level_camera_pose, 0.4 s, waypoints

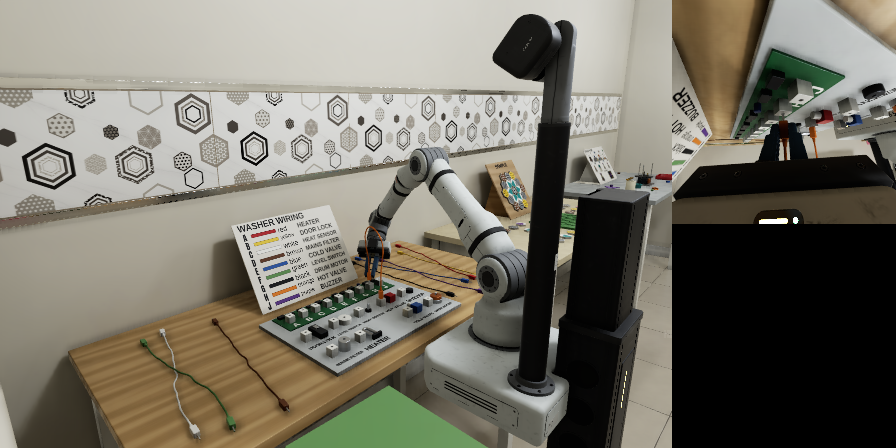R 99 527 1371, -23 65 -73, 95 0 -30, 12. Base. Camera 1415, -1 25 97, 100 3 0
R525632593477565427595500470012 B500500500

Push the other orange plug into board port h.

R525634593477565427595500470000
